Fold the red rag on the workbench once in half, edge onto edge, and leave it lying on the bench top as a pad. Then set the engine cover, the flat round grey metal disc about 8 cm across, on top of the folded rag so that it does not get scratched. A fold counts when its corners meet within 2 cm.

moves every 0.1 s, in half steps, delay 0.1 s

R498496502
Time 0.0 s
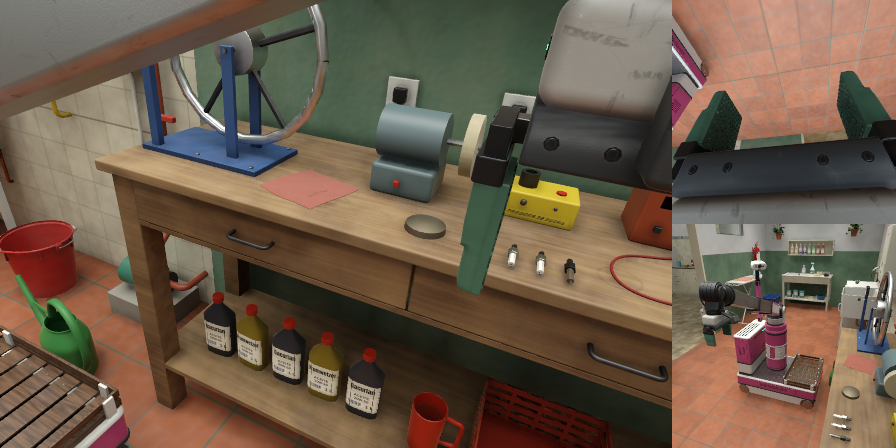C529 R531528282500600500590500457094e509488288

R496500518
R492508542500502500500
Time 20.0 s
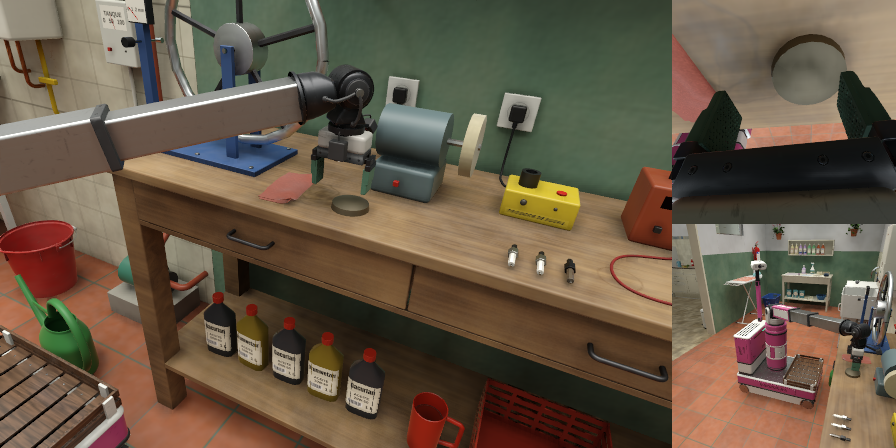C529 R512585443499600500593501463094e489541435

R512500492
hold
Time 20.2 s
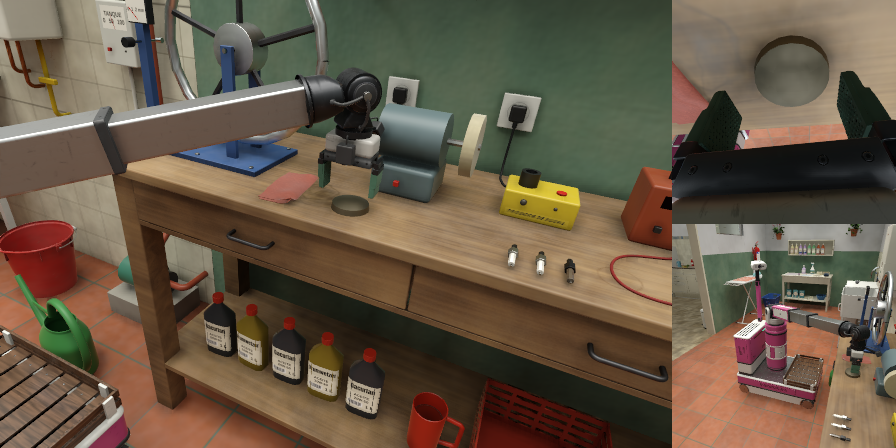C529 R515586441500600500593500463094e492542433

hold
hold
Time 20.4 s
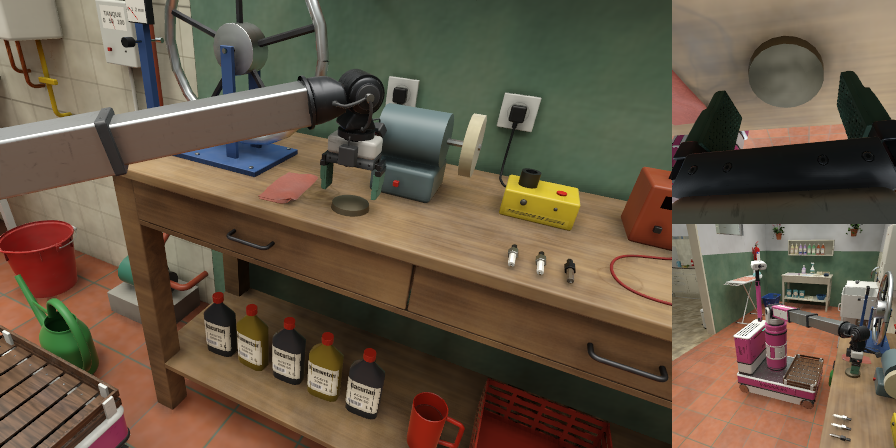C529 R516586441500600500593500463094e492542433

R498506502
R498516502498500500500
R500528500
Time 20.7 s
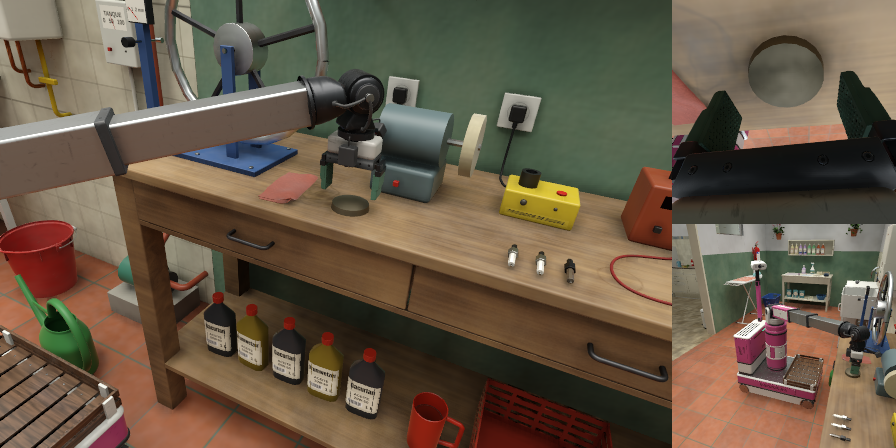C529 R516587441500600500593500463094e492543433

R500534500
R500528500
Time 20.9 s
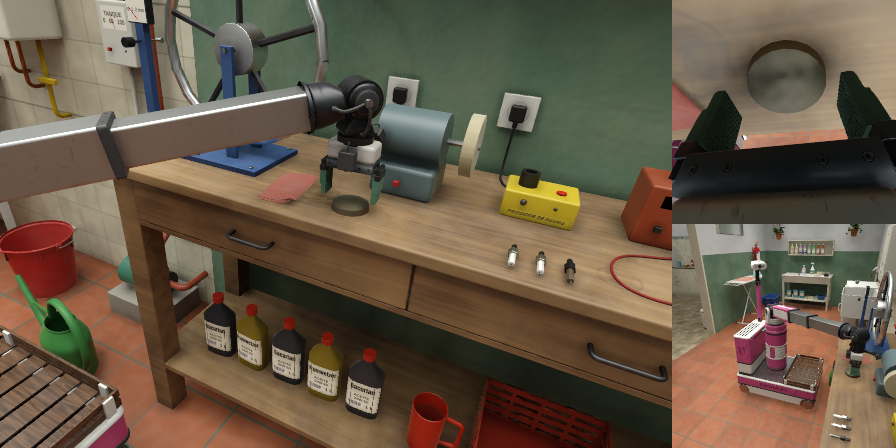C529 R516590441500600500593500463094e492545433

R500518500
R500506500
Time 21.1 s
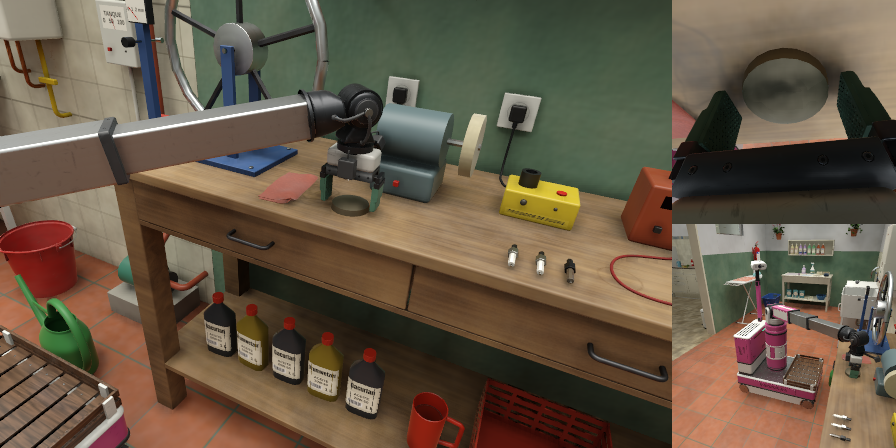C529 R516593441500600500593500463094e493548433

hold
hold
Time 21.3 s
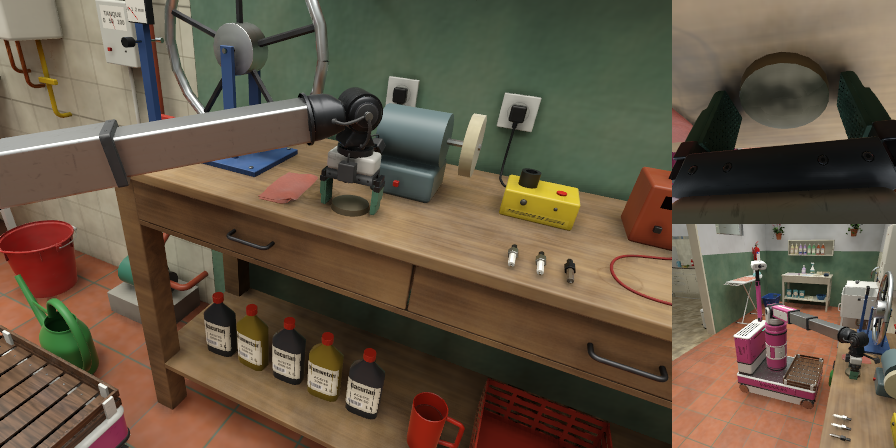C529 R516594440500600500593500463094e493550433

R498496502500500500466
hold
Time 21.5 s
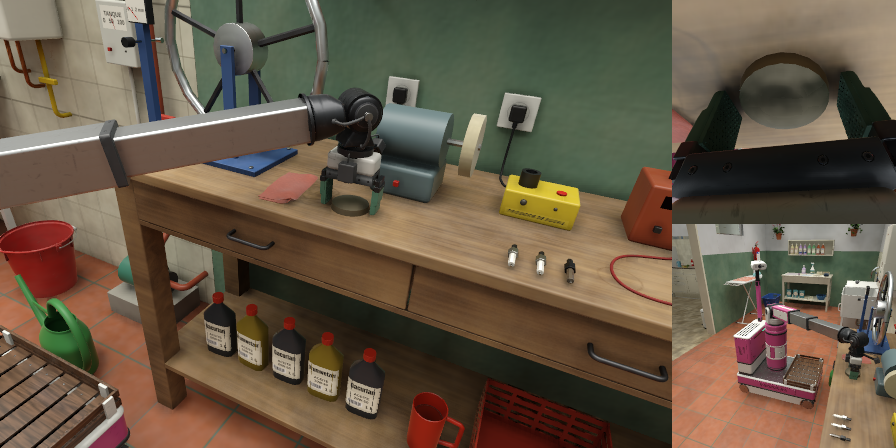C529 R516594440500600500593500463094e493550433

hold
hold
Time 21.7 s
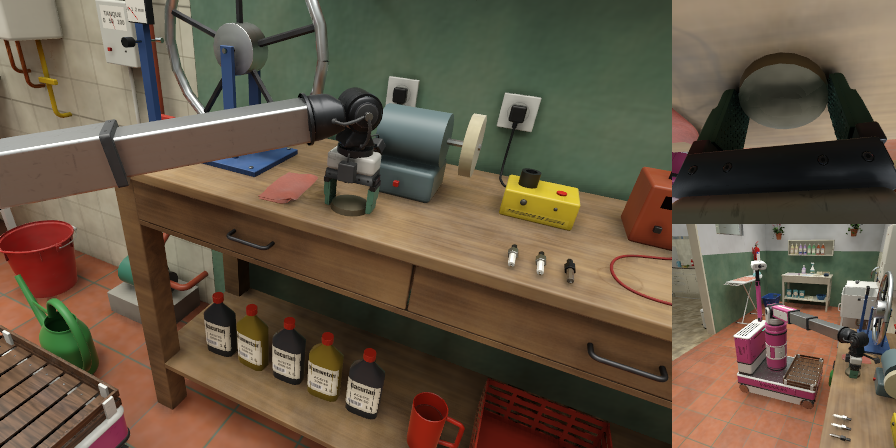C529 R516594440500600500593500463077e493550433

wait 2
R494482504
R486464508
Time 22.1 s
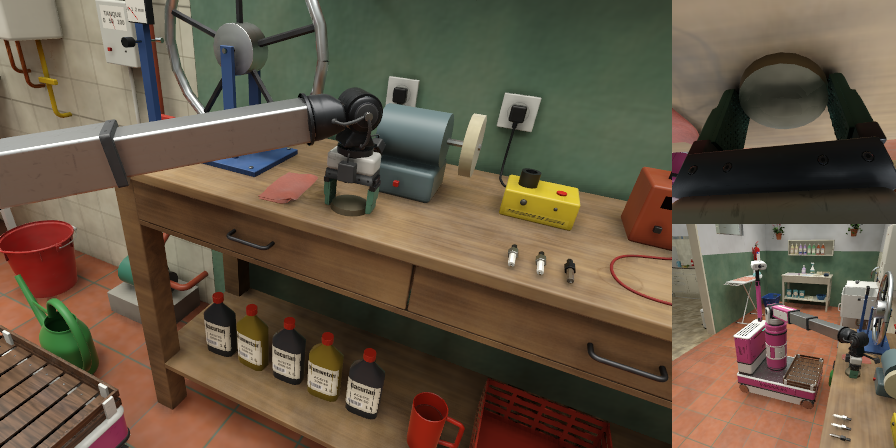C529 R516594440500600500593500463077e493550433

R470450520
R450450532
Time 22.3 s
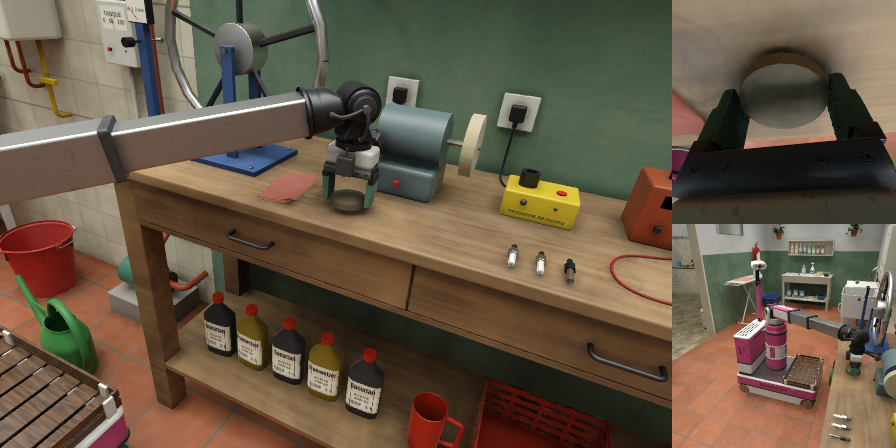C529 R515590441500600500593500463077e492547434

R426462545
R407478555
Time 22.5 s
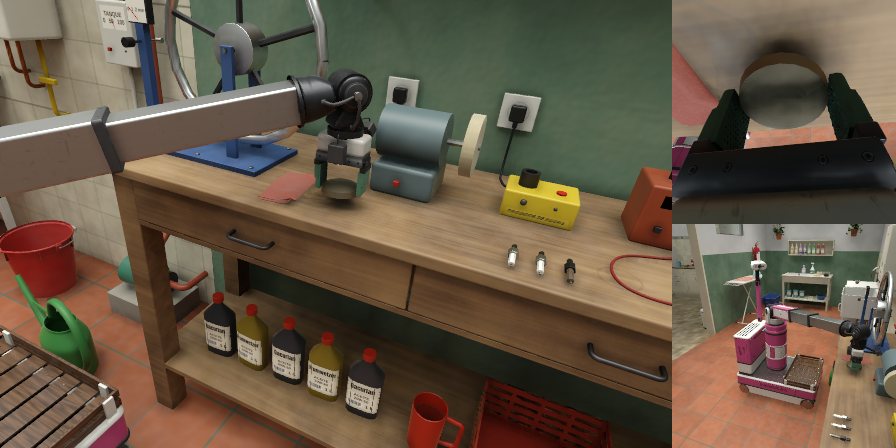C529 R509586445500600500593500463077e488543436

R401494559
R405500557
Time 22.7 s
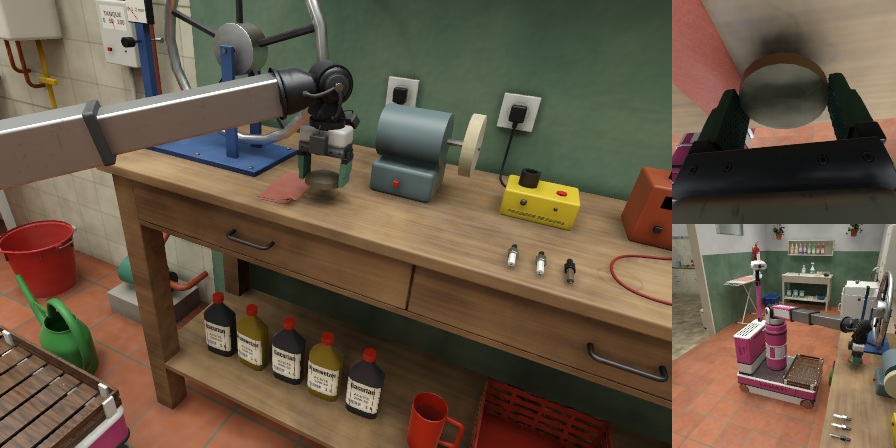C529 R500584451500600500593500463077e479541441

R422510547
R438518537
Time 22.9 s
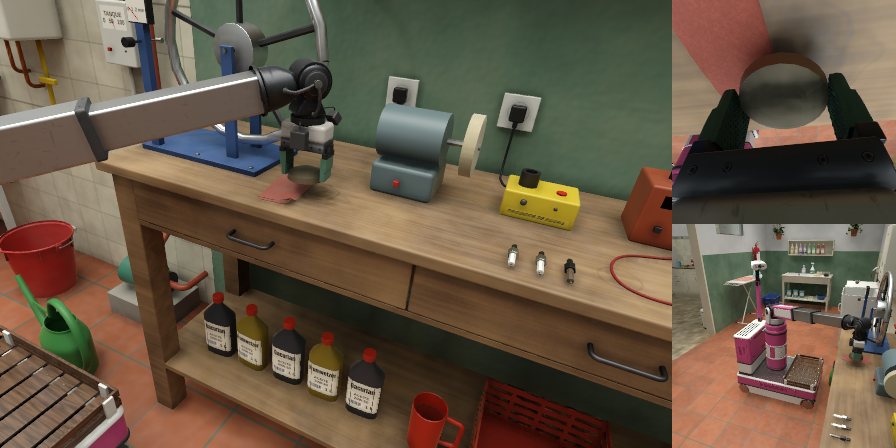C529 R490585456500600499593500463077e470541445

R458520526
R474516518
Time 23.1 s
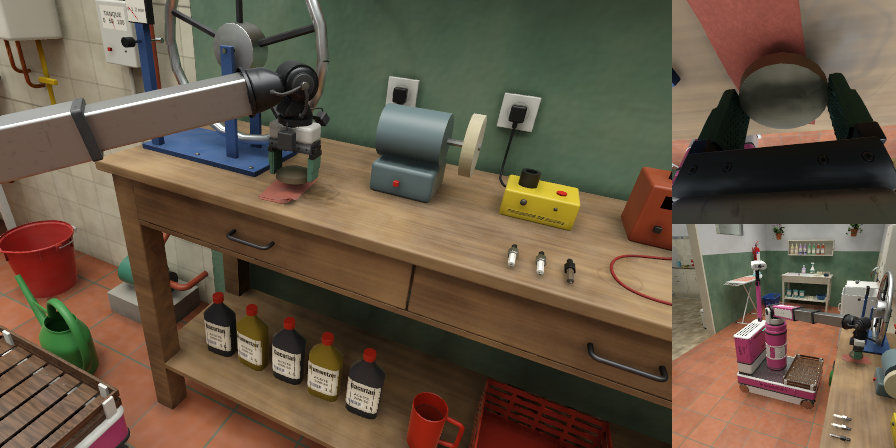C529 R485587459500600499593500463077e464543449

R488508508
hold
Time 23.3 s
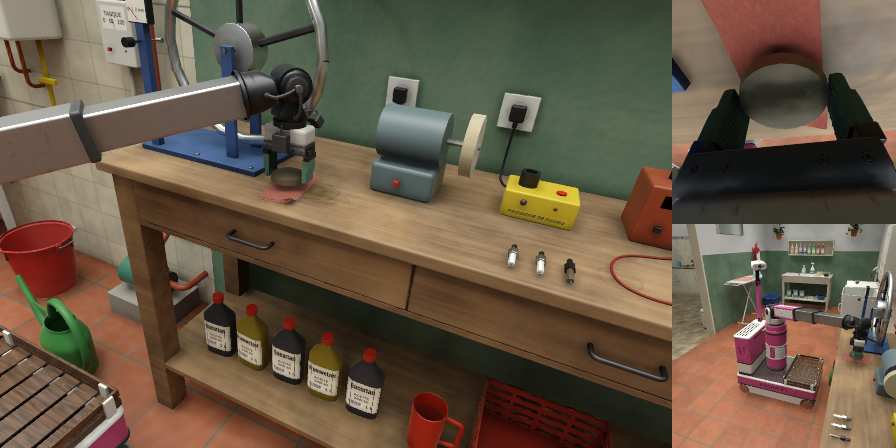C529 R483589461500600500593500463077e461545450

hold
hold
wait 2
